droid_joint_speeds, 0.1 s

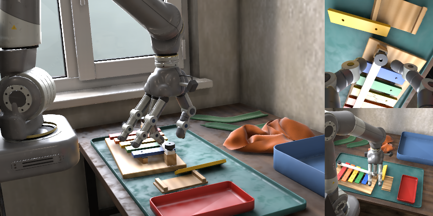R joints 24 0 4 133 -15 55 131, 392 -120 864, 0 0 -100, -97 -25 0, 42, tips 0 -34 176, 30 124 158, 0 32 178, -30 124 157. Torso joints 605. Camera 22 -1067 1197, 34 91 -25, 93 -36 -5

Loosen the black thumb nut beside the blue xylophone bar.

[0.01, -0.01, -0.02, 0.02, 0.01, 0.00, 1.20, 0.70, 0.000, -0.017, 0.001, 0.000, 0.000, 0.000, 0.000, 0.000, 0.000, 0.000, 0.000, 0.000, 0.000]
